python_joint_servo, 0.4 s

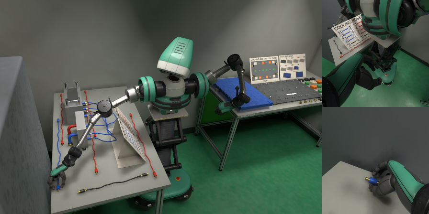R joints 38 76 -63 43 -123 26 -86, 390 -826 866, 40 -8 -91, -1 -100 9, 28, tips 17 26 124, 24 69 125, 6 68 125, -10 41 66, -22 39 60. L joints -2 132 0 117 -20 88 94, 253 292 1142, -35 20 -92, 32 94 8, 29, tips 15 -25 124, 24 -69 125, 7 -68 125, -10 -40 66, -21 -39 60. Torso joints 321. Base. Camera 1414 -618 2093, -77 30 -56, 31 95 8
right.servo_j([0.656, 1.328, -1.102, 0.748, -2.151, 0.448, -1.507])
right.gripper.move(0.028)
right.move_thumb(0.017, 0.026, 0.124)
right.move_index(0.024, 0.069, 0.125)
right.move_middle(0.006, 0.068, 0.125)
right.move_ring(-0.010, 0.041, 0.066)
right.move_little(-0.022, 0.039, 0.060)
left.servo_j([-0.034, 2.297, 0.001, 2.050, -0.352, 1.537, 1.647])
left.gripper.move(0.029)
left.move_thumb(0.015, -0.025, 0.124)
left.move_index(0.024, -0.069, 0.125)
left.move_middle(0.007, -0.068, 0.125)
left.move_ring(-0.010, -0.040, 0.066)
left.move_little(-0.021, -0.039, 0.060)
torso.move(0.321)
base.move(0.000, 0.000, 0.000)

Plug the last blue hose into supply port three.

right.servo_j([0.660, 1.316, -1.102, 0.733, -2.153, 0.448, -1.516])
right.gripper.move(0.022)
right.move_thumb(0.015, 0.032, 0.123)
right.move_index(0.023, 0.066, 0.125)
right.move_middle(0.006, 0.066, 0.124)
right.move_ring(-0.010, 0.041, 0.065)
right.move_little(-0.021, 0.039, 0.059)
left.servo_j([-0.039, 2.300, 0.008, 2.049, -0.349, 1.536, 1.649])
left.move_middle(0.007, -0.069, 0.125)
left.move_little(-0.021, -0.040, 0.059)
